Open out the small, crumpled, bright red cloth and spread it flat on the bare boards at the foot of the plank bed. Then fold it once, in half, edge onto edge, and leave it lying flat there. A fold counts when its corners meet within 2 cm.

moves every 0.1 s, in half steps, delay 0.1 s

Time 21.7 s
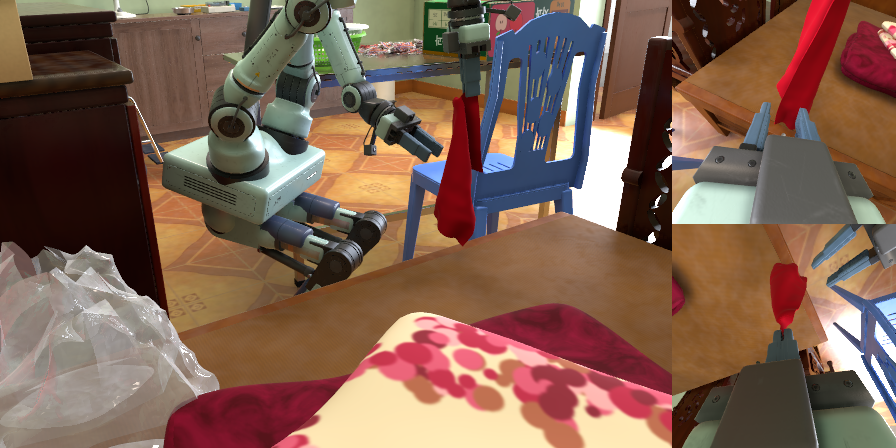C524 R566562542512599496480507598002e488518562 L552597559567544440434499425038e481510626

hold
hold
hold
hold
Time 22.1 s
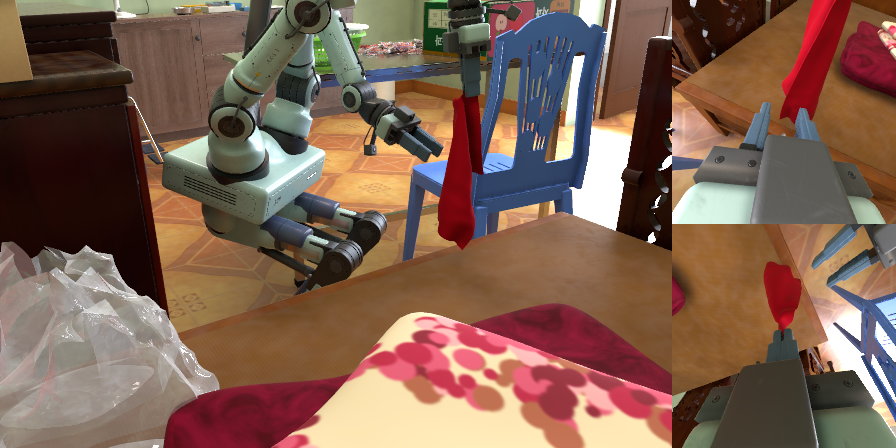C524 R566562542511599495480507598002e488518562 L552597559567544440434499425038e482510626

hold
hold
hold
hold
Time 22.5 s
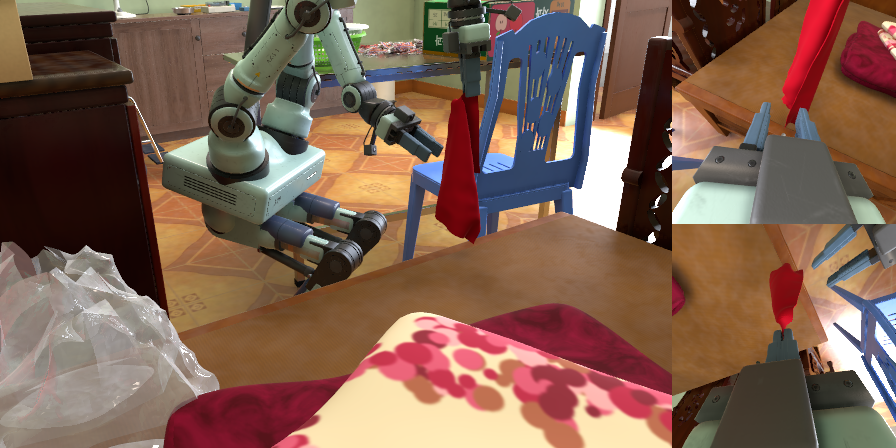C524 R566562542511599495480507598002e488518562 L552597559567544440434499425038e482510626

hold
hold
hold
hold
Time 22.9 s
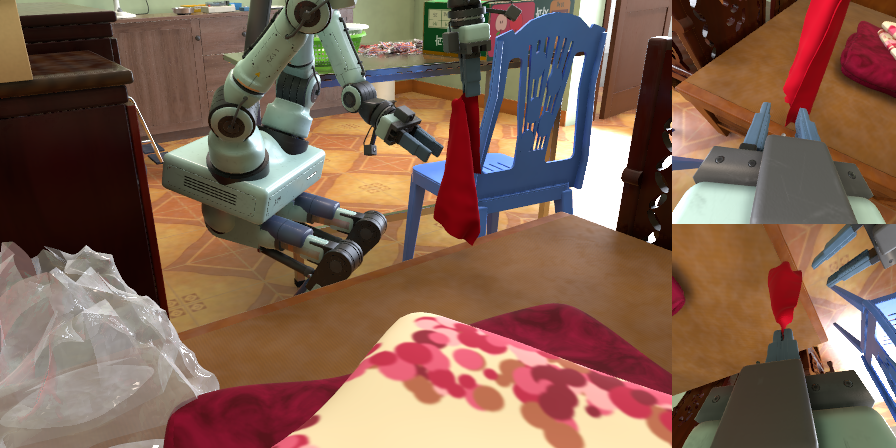C524 R566562542511599495480507598002e488518562 L552597559567544440434499425038e482510626

hold
hold
hold
hold
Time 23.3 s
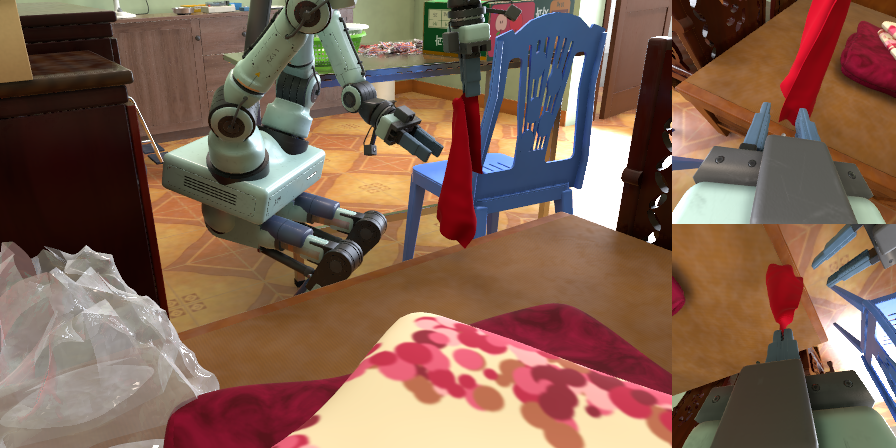C524 R566562542511599495480507598002e488518562 L552597559567544440434499425038e482510626

hold
hold
hold
hold
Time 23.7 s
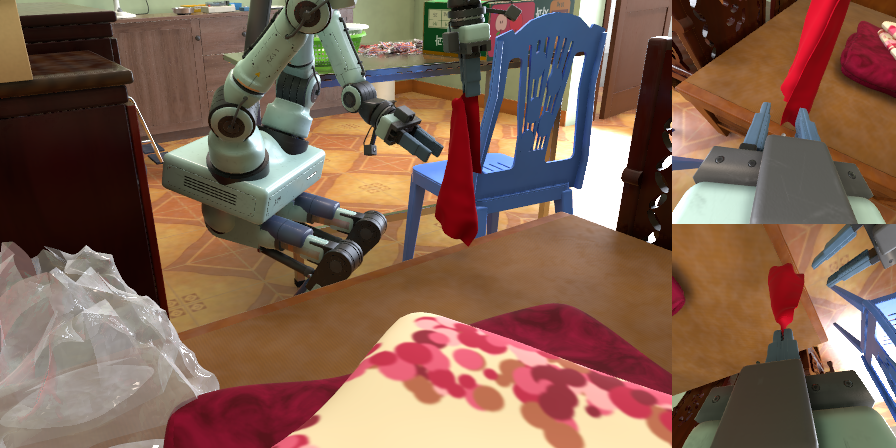C524 R566562542511599495480507598002e488518562 L552597559567544440434499425038e482510626

hold
hold
hold
hold
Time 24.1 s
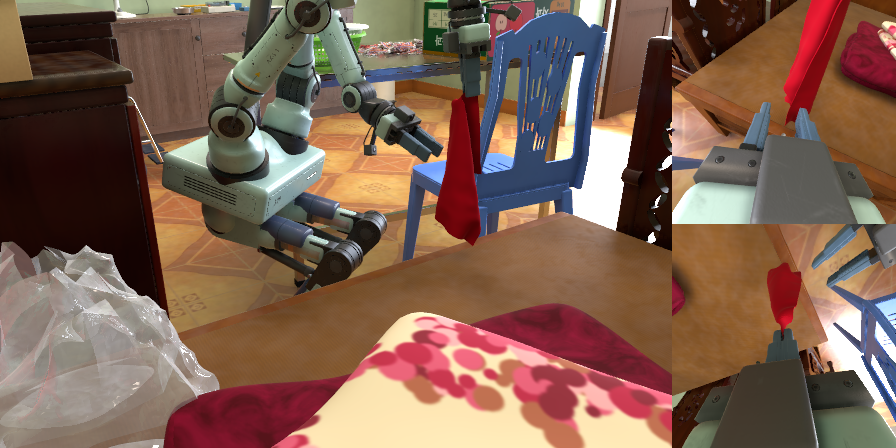C524 R566562542511599495480507598002e488518562 L552597559567544440434499425038e482510626

hold
hold
hold
hold
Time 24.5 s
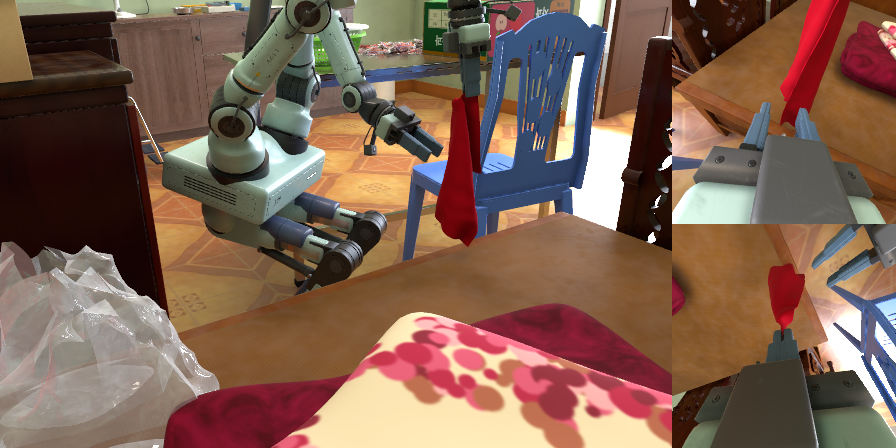C524 R566562542511599495480507598002e488518562 L552597559567544440434499425038e482510626

hold
hold
hold
hold
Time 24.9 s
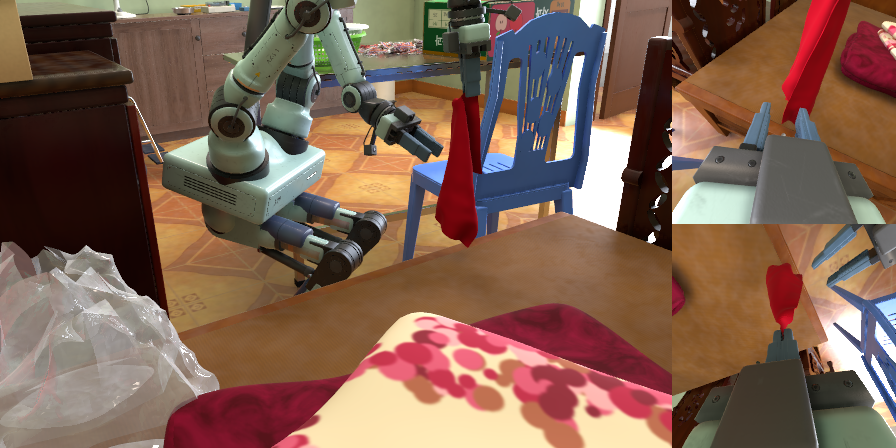C524 R566562542511599495480507598002e488518562 L552597559567544440434499425038e482510626

hold
hold
hold
hold
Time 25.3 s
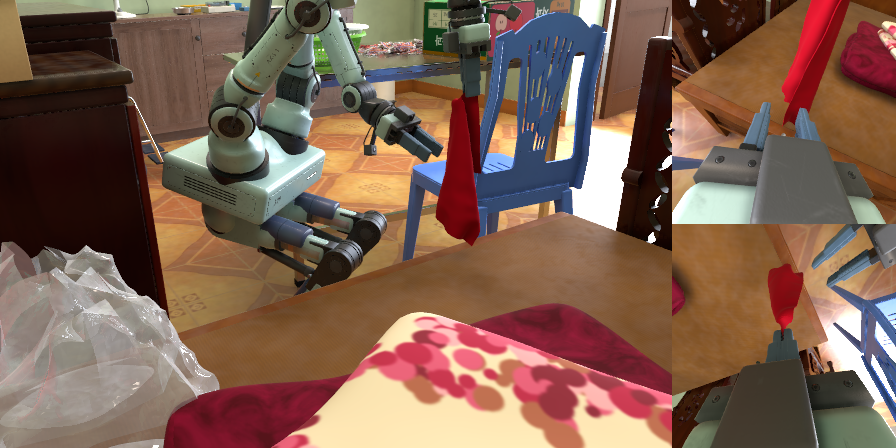C524 R566562542511599495480507598002e488518562 L552597559567544440434499425038e482510626

hold
hold
hold
hold
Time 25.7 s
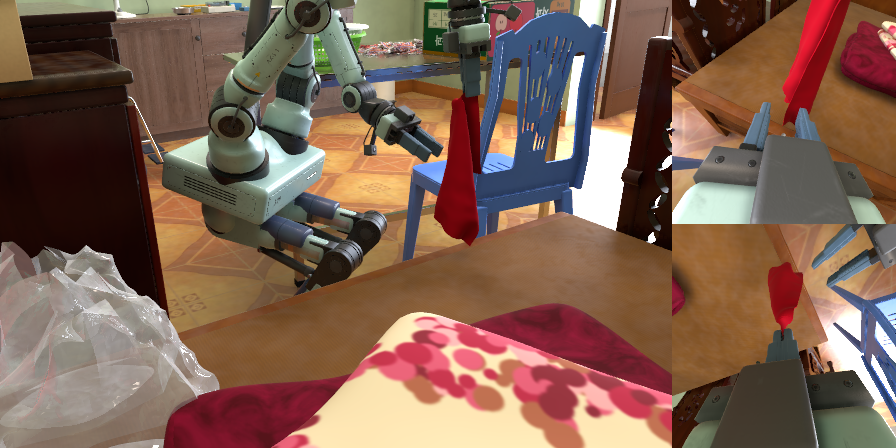C524 R566562542511599495480507598002e488518562 L552597559567544440434499425038e482510626

hold
hold
hold
hold
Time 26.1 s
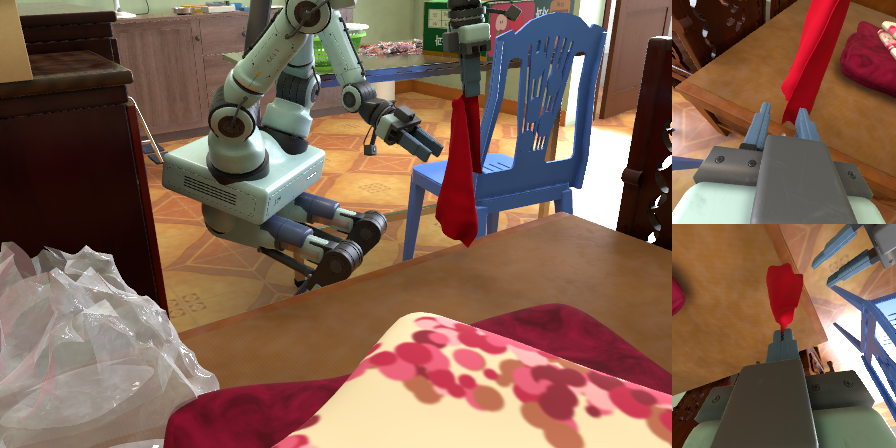C524 R566562542511599495480507598002e488518562 L552597559567544440434499425038e482510626

hold
hold
hold
hold
hold
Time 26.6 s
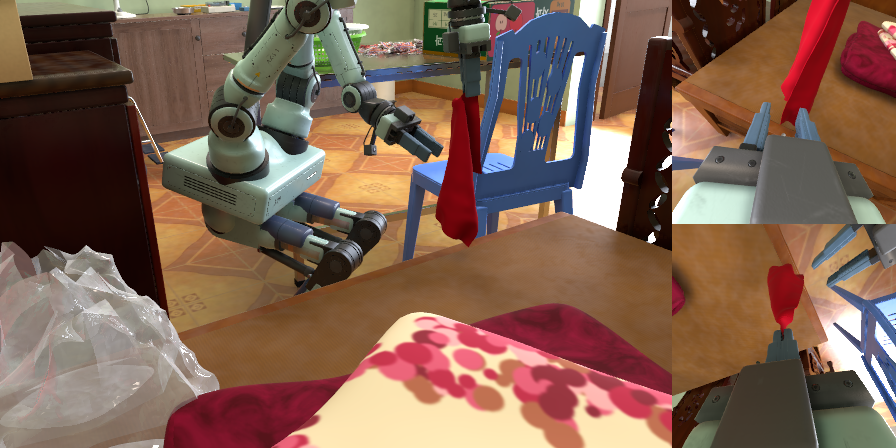C524 R566562542511599495480507598002e488518562 L552597559567544440434499425038e482510626

hold
hold
hold
hold
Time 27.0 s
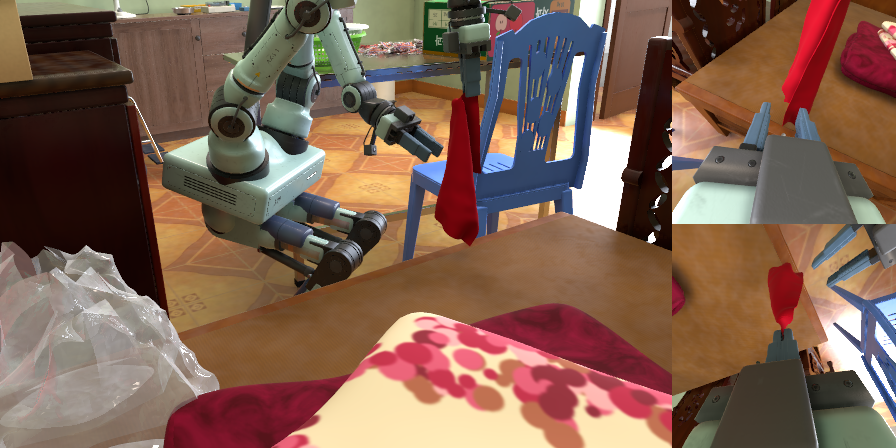C524 R566562542511599495480507598002e488518562 L552597559567544440434499425038e482510626

hold
R496494495497474500500 L498508489502508501507
R490490490493446502500 L496516479503518502500
R486484485490426503500 L493522470503526502500
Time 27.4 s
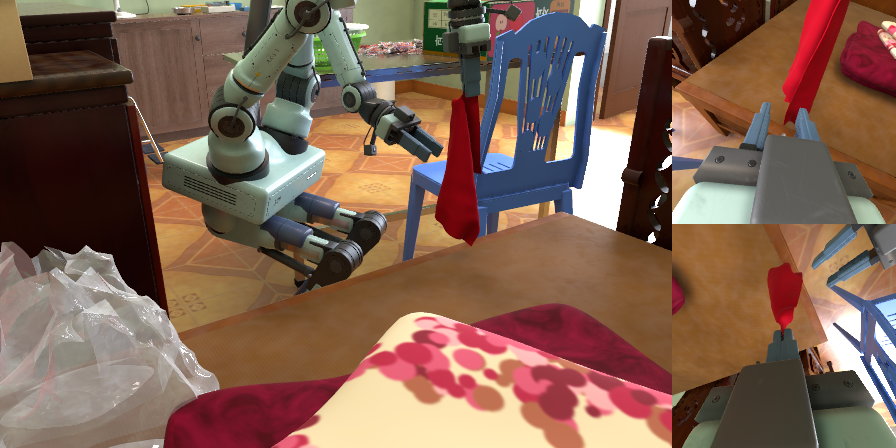C524 R566561542511599495477507597002e488518562 L551597559566544440433500426045e482510626

R486484485490420503500 L491524468502528501500
R486484485490420503500 L491522466500528500500
R486484485490420503500 L491524468500528500500
R486484485489420504500 L491524468499530502500
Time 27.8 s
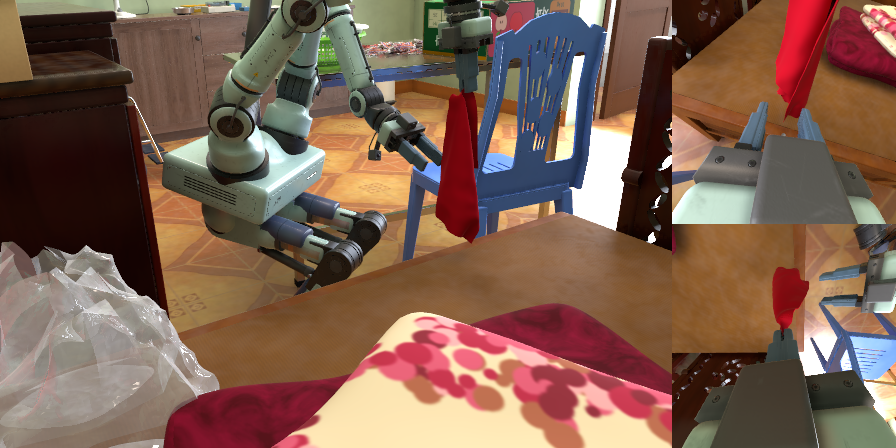C524 R563559539512599495437511577002e486517560 L550601553556545431422500437045e491512626

R485484484489420504500 L491524468497530500500
R486484485489418504500 L491522468496530499500
R486484485490418503500 L490522467495528496500
R486484485490418503500 L491524468495528496500
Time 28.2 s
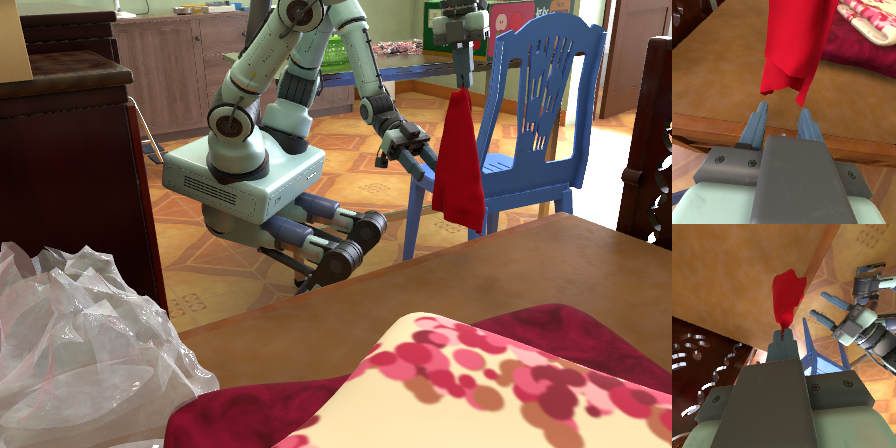C524 R561556537512599495408513538002e484517559 L549605548543545422413499451045e500515626

R488484486490424503500 L491524468495526496500
R490490490493446502500 L494516478494518498500
hold
hold
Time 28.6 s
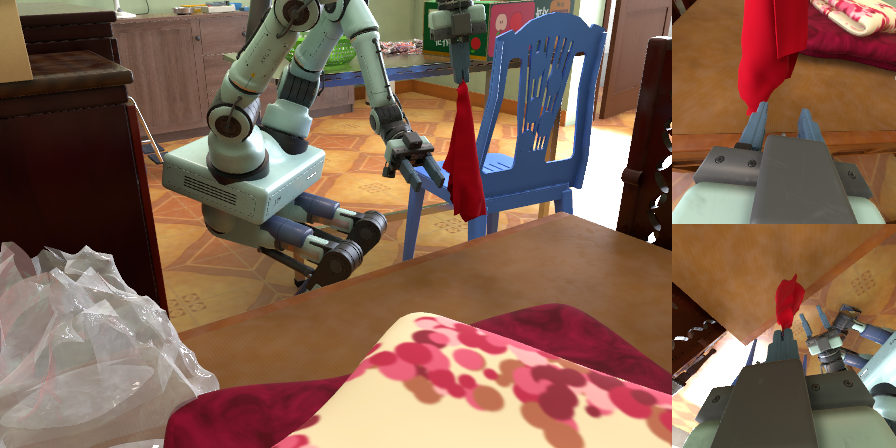C524 R559553534513599495401512494002e482516557 L547609543532541415406500465045e506520624

hold
hold
hold
hold
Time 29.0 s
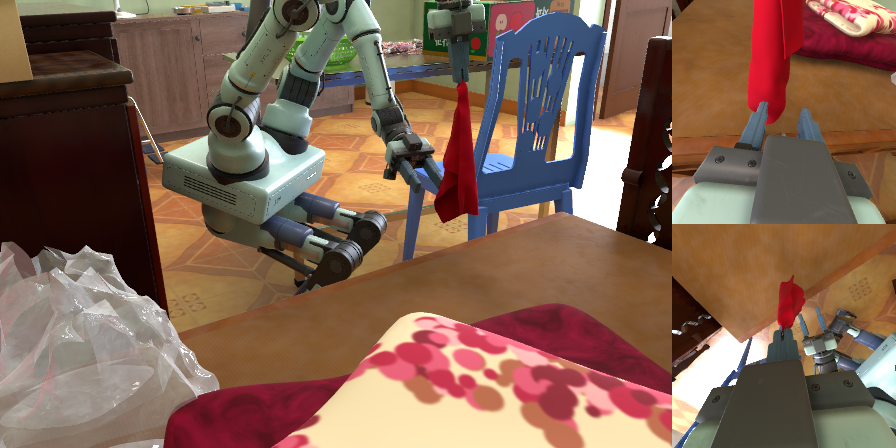C524 R558553534513599495401512490002e482516557 L547609542531540414406500466045e507520624

hold
hold
R501500498498498499500
hold
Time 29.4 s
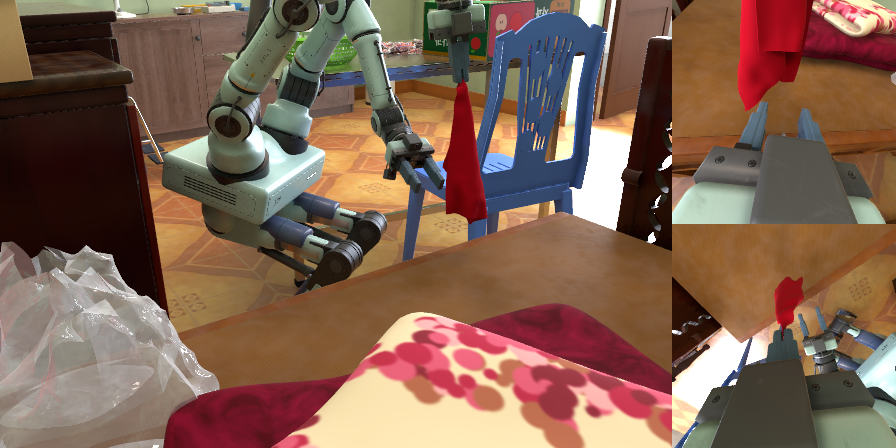C524 R558553534513599495401512491002e482516557 L547609542531540414406500466045e507520624

hold
R500498500500500500500
hold
hold
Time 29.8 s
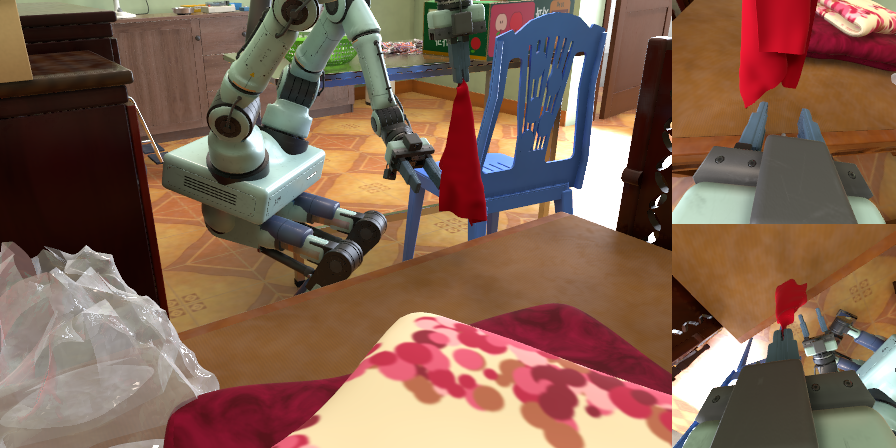C524 R559553534513599495401513490002e482516557 L547609542531540414406500466045e507520624

hold
hold
hold
hold
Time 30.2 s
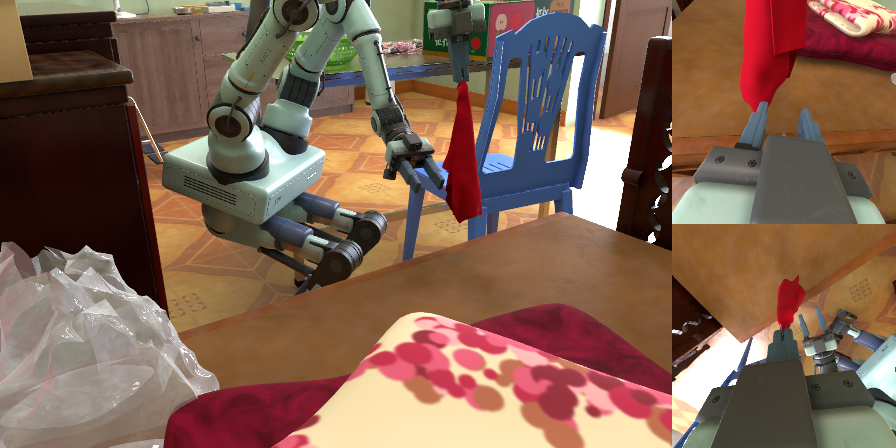C524 R559553534513599495401512490002e482516557 L547609542531540414406500466045e507520624

hold
hold
hold
hold
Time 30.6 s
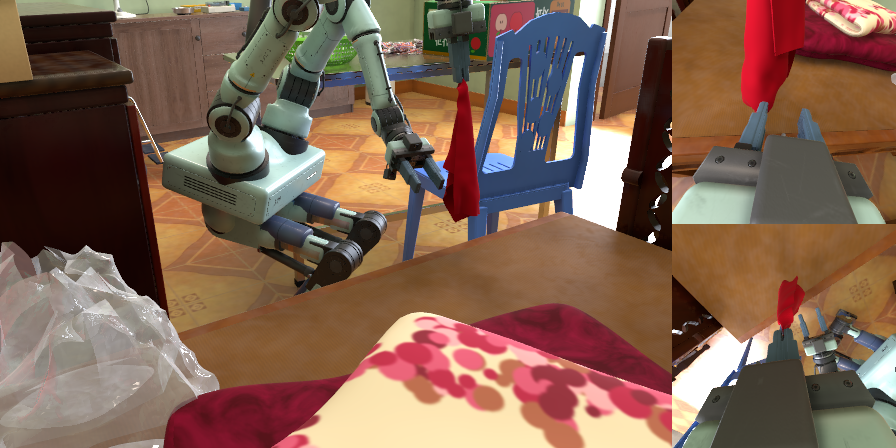C524 R559553534513599495401512490002e482516557 L547609542531540414406500466045e507520624

hold
hold
hold
hold
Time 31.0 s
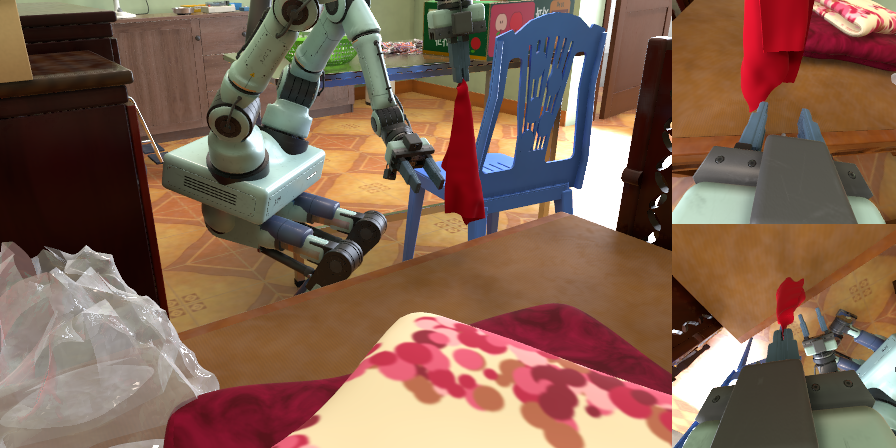C524 R559553534513599495401512490002e482516557 L547609542531540414406500466045e507520624

hold
hold
hold
hold
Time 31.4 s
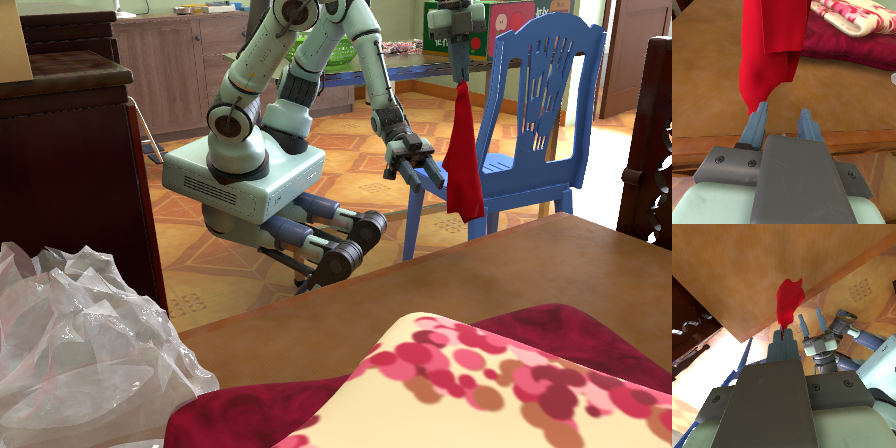C524 R559553534513599495401512490002e482516557 L547609542531540414406500466045e507520624

hold
hold
hold
hold
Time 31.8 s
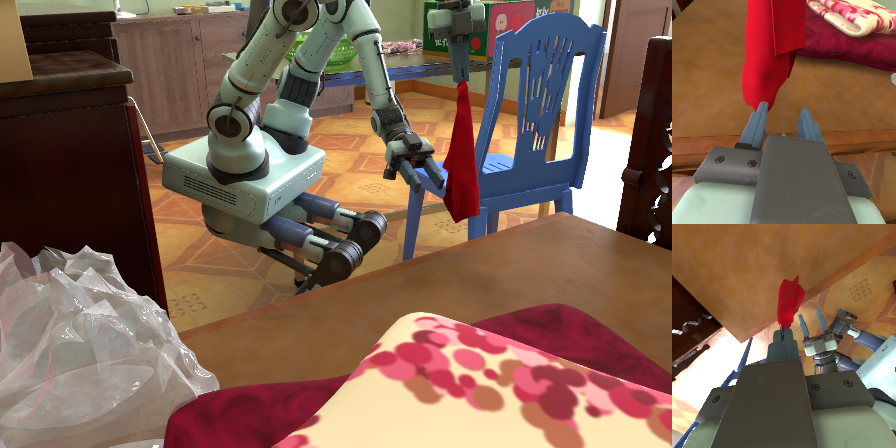C524 R559553534513599495401512490002e482516557 L547609542531540414406500466045e507520624

hold
hold
hold
hold
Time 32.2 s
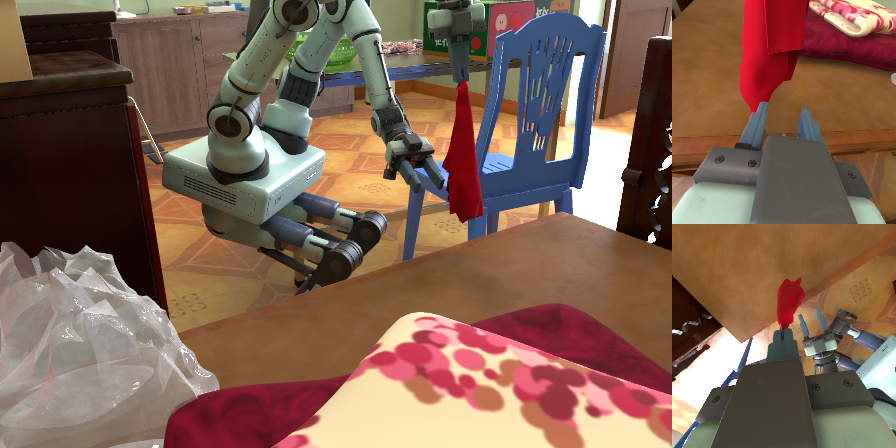C524 R559553534513599495401512490002e482516557 L547609542531540414406500466045e507520624

hold
hold
hold
hold
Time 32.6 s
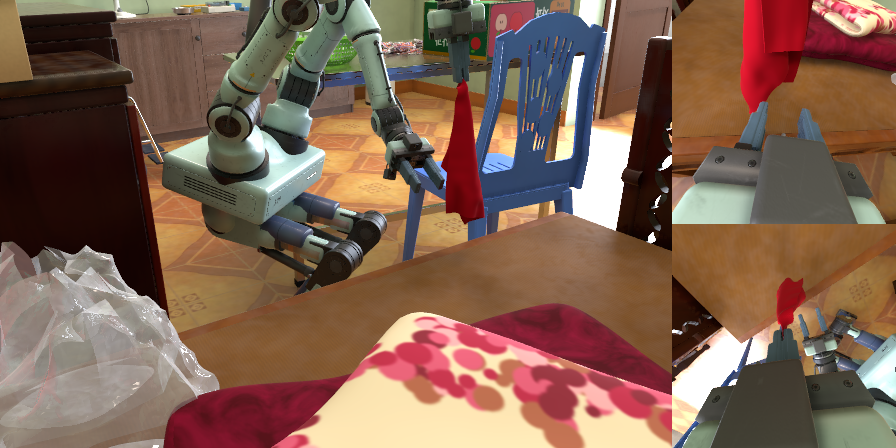C524 R559553534513599495401512490002e482516557 L547609542531540414406500466045e507520624

hold
hold
hold
hold
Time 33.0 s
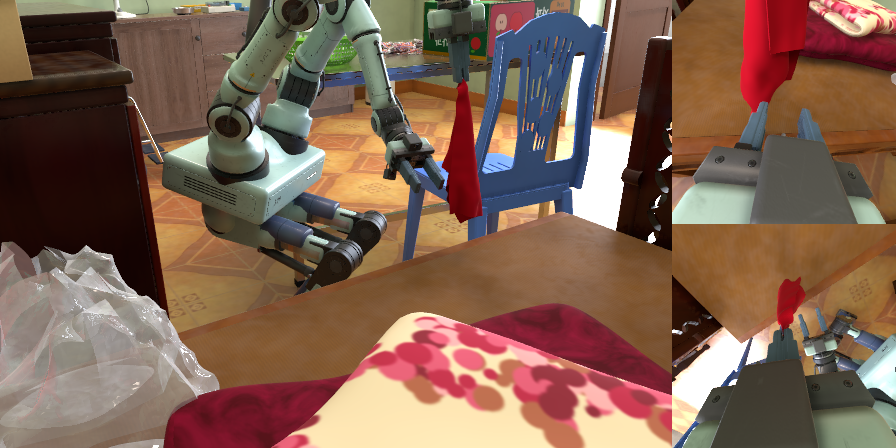C524 R559553534513599495401512490002e482516557 L547609542531540414406500466045e507520624

hold
hold
R500502497503524500500 L492502507500498500504
R500504493505550496500 L485502514500496500500
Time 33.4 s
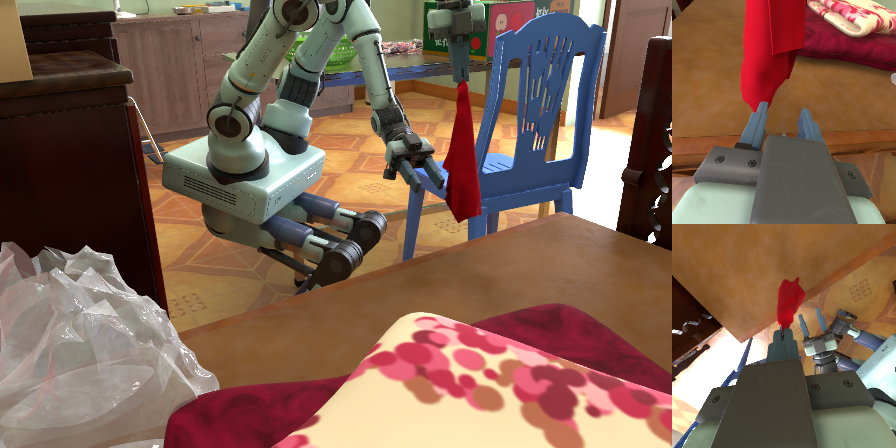C524 R559553534513599495401512490002e482516557 L547609542531540414406500466045e507520624

R501506488508568496500 L480504520500494500500
R501506488508574496500 L480504520501494498500
R501506488508574496500 L481504518501494498500
R503506490508574496500 L484502515
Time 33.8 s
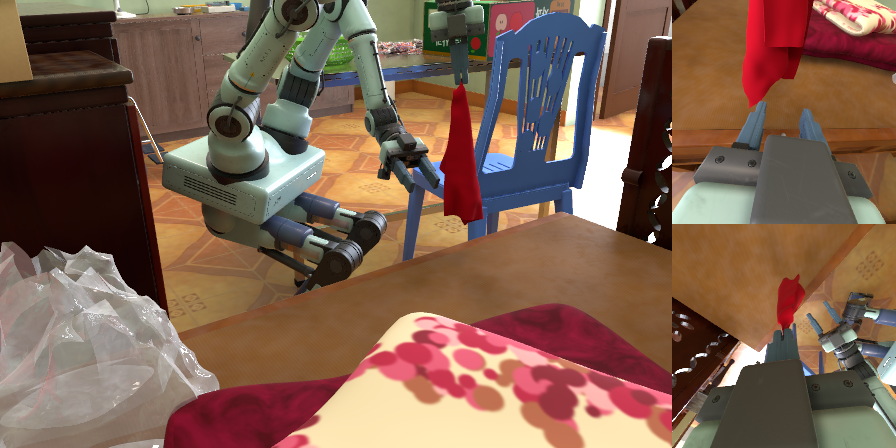C524 R559554532513599494404514524002e482516557 L544610545533540415407500464049e505519623

R502506487506574495500 L488502513500496500500
R502506487508574493500 L490502510
R502506487508574493500 L492502507
R503506490508574493500 L494502505500498500500
